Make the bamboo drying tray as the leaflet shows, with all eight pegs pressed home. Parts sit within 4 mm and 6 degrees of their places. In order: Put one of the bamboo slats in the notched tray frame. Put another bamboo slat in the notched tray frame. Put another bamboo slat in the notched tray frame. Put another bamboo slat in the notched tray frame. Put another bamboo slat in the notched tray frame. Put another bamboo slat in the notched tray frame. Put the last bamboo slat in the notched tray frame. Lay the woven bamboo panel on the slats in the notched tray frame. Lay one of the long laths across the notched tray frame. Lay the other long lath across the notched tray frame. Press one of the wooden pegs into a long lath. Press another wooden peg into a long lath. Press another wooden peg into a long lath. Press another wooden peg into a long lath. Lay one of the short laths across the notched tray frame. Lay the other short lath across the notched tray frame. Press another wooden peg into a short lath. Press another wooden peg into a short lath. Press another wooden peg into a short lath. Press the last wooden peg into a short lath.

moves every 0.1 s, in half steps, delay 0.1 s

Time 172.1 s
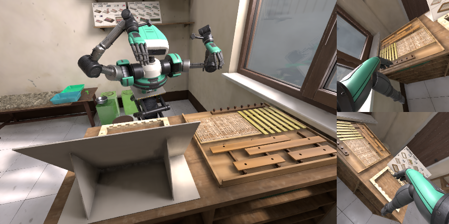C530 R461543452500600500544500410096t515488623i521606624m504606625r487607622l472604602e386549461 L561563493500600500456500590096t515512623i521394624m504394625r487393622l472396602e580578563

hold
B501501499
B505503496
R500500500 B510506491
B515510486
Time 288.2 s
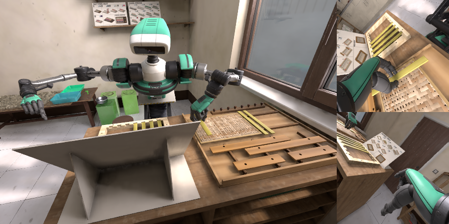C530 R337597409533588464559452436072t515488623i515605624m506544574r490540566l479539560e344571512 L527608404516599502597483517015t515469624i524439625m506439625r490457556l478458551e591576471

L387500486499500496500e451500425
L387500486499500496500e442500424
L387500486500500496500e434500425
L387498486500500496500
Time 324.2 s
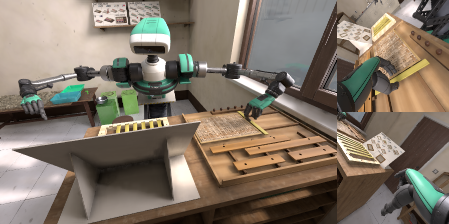C530 R337597409533588464559452436072t515488623i515605624m506544574r490540566l479539560e344571512 L599613413500600500598500519025t515473624i524433625m506433626r490460566l479461559e597573491

hold
hold
hold
hold
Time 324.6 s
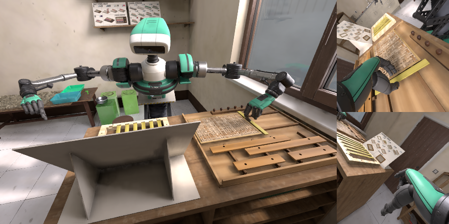C530 R337597409533588464559452436072t515488623i515605624m506544574r490540566l479539560e344571512 L599613413500600500598500519025t515473624i524433625m506433626r490460566l479461559e597573491

hold
hold
hold
hold
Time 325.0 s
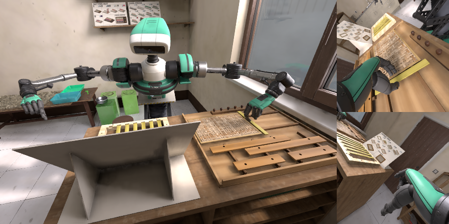C530 R337597409533588464559452436072t515488623i515605624m506544574r490540566l479539560e344571512 L599613413500600500598500519025t515473624i524433625m506433626r490460566l479461559e597573491

hold
hold
hold
hold
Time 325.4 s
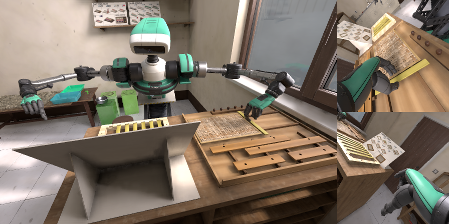C530 R337597409533588464559452436072t515488623i515605624m506544574r490540566l479539560e344571512 L599613413500600500598500519025t515473624i524433625m506433626r490460566l479461559e597573491

hold
hold
hold
hold
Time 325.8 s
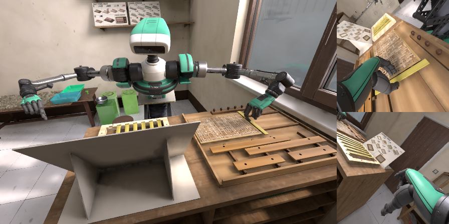C530 R337597409533588464559452436072t515488623i515605624m506544574r490540566l479539560e344571512 L599613413500600500598500519025t515473624i524433625m506433626r490460566l479461559e597573491

hold
hold
hold
L506504504500502500500t500502500i500497500m500497500
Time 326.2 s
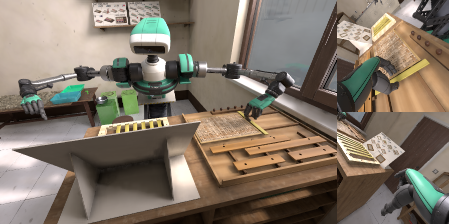C530 R337597409533588464559452436072t515488623i515605624m506544574r490540566l479539560e344571512 L599613413500600500598500519025t515473624i524433625m506433626r490460566l479461559e597573491

L513510506
L510512505t500502500i500498500
L505510502
L507506502
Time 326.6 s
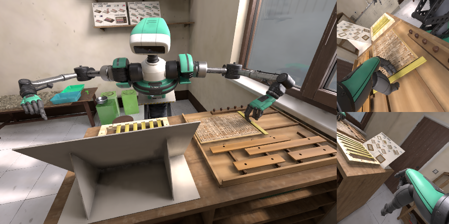C530 R337597409533588464559452436072t515488623i515605624m506544574r490540566l479539560e344571512 L600615414500600500598500518030t515475625i524431625m506431626r490460566l479461559e597573491

L514502503
L517500504
L516498502
L516498502
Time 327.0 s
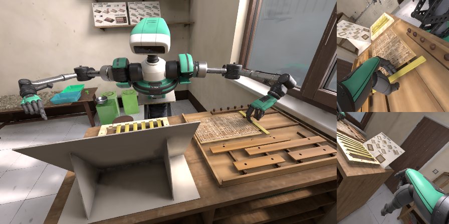C530 R337597409533588464559452436072t515488623i515605624m506544574r490540566l479539560e344571512 L603616415500600500598500518030t515476624i524431625m506430626r490460566l479461559e597573491

L514500503
L503502501
L493504498
L491508499
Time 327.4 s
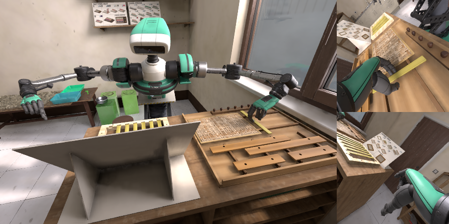C530 R337597409533588464559452436072t515488623i515605624m506544574r490540566l479539560e344571512 L605616415500600500598500518030t515476624i524431625m506430626r490460566l479461559e597573490

L496508500
L500506500
L500504500
hold
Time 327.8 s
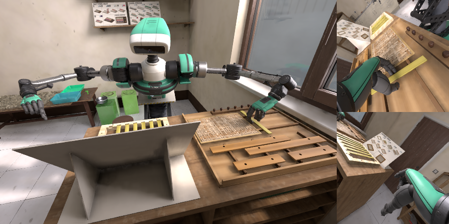C530 R337597409533588464559452436072t515488623i515605624m506544574r490540566l479539560e344571512 L604617415500600500598500518030t515476624i524431625m506430626r490460566l479461559e597574491

hold
hold
hold
hold
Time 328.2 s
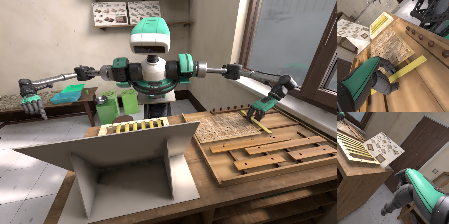C530 R337597409533588464559452436072t515488623i515605624m506544574r490540566l479539560e344571512 L604618415500600500598500518030t515476624i524431625m506430626r490460566l479461559e597574491

hold
hold
Lt500494500i500505500m500505500
hold
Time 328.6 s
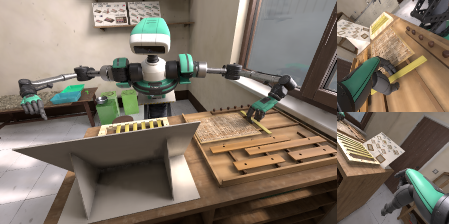C530 R337597409533588464559452436072t515488623i515605624m506544574r490540566l479539560e344571512 L604618415500600500598500518030t515475624i524431625m506431626r490460566l479461559e597574491

Lt500494500i500505500m500506500
Lt500498499i499501499m500502499
Lt501486496i499507498m500507497r500500499l500500499
Lt502477492i498511497m499511496r500500497l500500497
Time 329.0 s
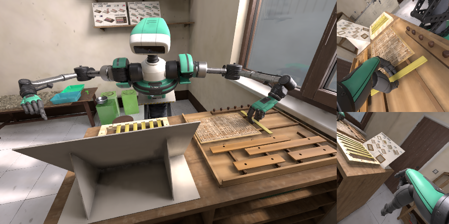C530 R337597409533588464559452436072t515488623i515605624m506544574r490540566l479539560e344571512 L604618415500600500598500518019t515469624i524436625m506436625r490460566l479461559e597574491

Lt503470487i498516495m499515494
Lr500500497l501500497
L500490500t503474489i498514495m500513494r500500497l501499498
L498472501t502477491i498513496m500512495l501499498
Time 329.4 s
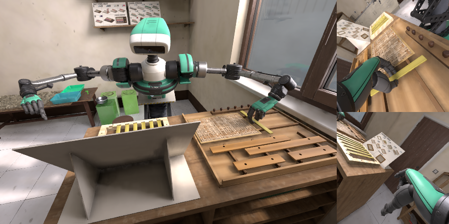C530 R337597409533588464559452436072t515488623i515605624m506544574r490540566l479539560e344571512 L604618415500600500598500518014t515466623i524437625m506438625r491460562l479461556e597574491

L484456498t502480493i499511497m499511496r500500497l500500498
L454450492499500503500t501483494i499510497m499509496l500500498
L425462489500500504500t501486496i499508498m499507497r499499497l500500498
L405480488500500504500t501489497i499507498m500506498l500499498
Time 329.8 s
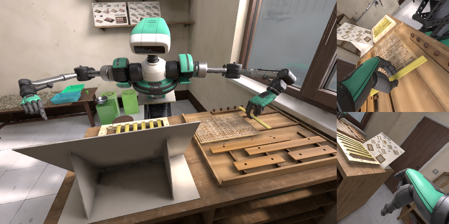C530 R337597409533588464559452436072t515488623i515605624m506544574r490540566l479539560e344571512 L597609413499600500598501518015t515467624i524437625m506437625r491460559l479460553e597573491

L394496488498500505500t501490497i499506498
L390500487498500507500t501490497i499505498m500505498r500499499l500499499
L390500487498500507500t501491497m500504498r500499499
L389500485498500507500l500499499
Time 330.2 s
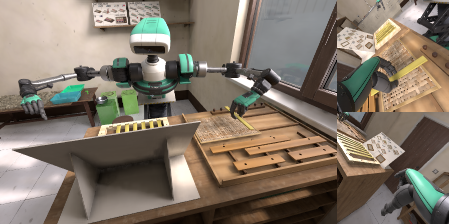C530 R337597409533588464559452436072t515488623i515605624m506544574r490540566l479539560e344571512 L575608411496600499598504517016t515468624i524437625m506437625r490459557l478459552e597572493

L389500485498500507500t501488497i499506499m500505498r500499499
L388500484498500507500t501484495i499508498m499507497r500498499
L391500485498500507500t501482494i499509497m499508497e495508470
L391500485498500507500t501484495i499508497e492514469
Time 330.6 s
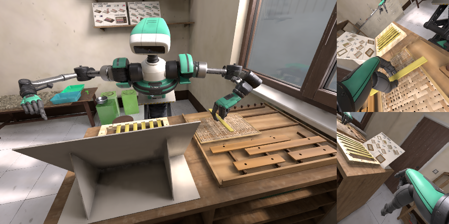C530 R337597409533588464559452436072t515488623i515605624m506544574r490540566l479539560e344571512 L552608407492600498598508517015t515468624i523437625m506437625r490457556l478458551e597574490

L391498485498500505500t502485495m500507497e489518461
L391500485498500505500t502486496i499507498
L391500485498500507500
L391498485497500508500
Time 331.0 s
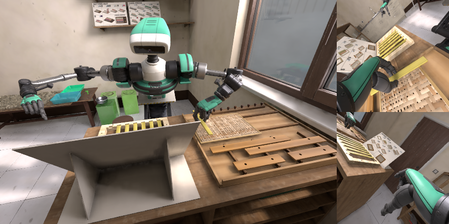C530 R337597409533588464559452436072t515488623i515605624m506544574r490540566l479539560e344571512 L529608404489599498598511517015t515468624i524438625m506438625r490457556l478458551e594578481

L392500487
L392500488498500505500
L392500487498498507500t501487496m500506498e466514440
L392500487498498507500
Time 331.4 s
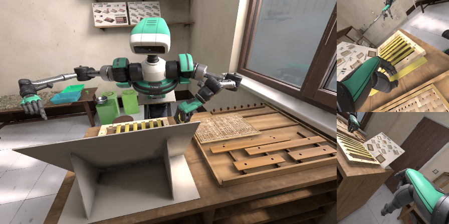C530 R337597409533588464559452436072t515488623i515605624m506544574r490540566l479539560e344571512 L505608401485599497597516517015t515468624i524438625m506438625r490457556l478458551e588583468

L392500487498500505500
L393498484496500506500i499506498
L393498484496500506500
L393498484498500505500e439504442
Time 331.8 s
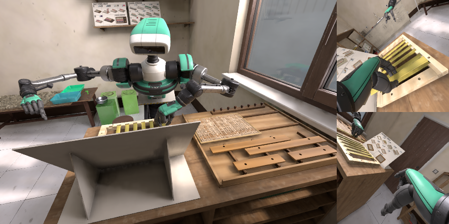C530 R337597409533588464559452436072t515488623i515605624m506544574r490540566l479539560e344571512 L482608398481598496597520517015t515468624i524438625m507437625r490457556l478458551e579586455

L391500485498500505500e435500444
L391498485498500505500
L391500485498500505500
L393496484496498506500
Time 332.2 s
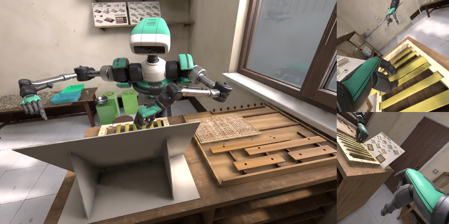C530 R337597409533588464559452436072t515488623i515605624m506544574r490540566l479539560e344571512 L459608395478597495596523516015t515468624i523438625m507437625r490457556l478458551e564587443

L393500484496498506500
L393500484496500506500e416494466
L393502484498500505500e414492471
L397502484498498505500e414494478
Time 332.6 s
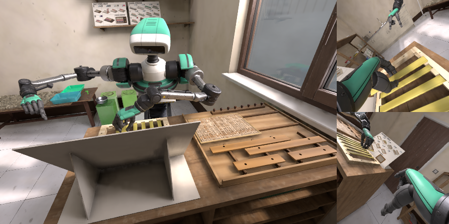C530 R337597409533588464559452436072t515488623i515605624m506544574r490540566l479539560e344571512 L436607392474596494595527516015t515468624i523438625m507437625r490457556l478458551e547587434

L411510486498498505500e424500487
L430518486e440504494
L455526490497500503500e459508499
L479530495
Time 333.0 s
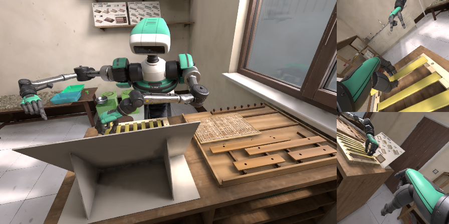C530 R337597409533588464559452436072t515488623i515605624m506544574r490540566l479539560e344571512 L418610389471596494594529516015t515468624i523438625m507437625r490457556l478458551e530586431

L495522498
L502512499
hold
Lt502488496i499507498m499505498
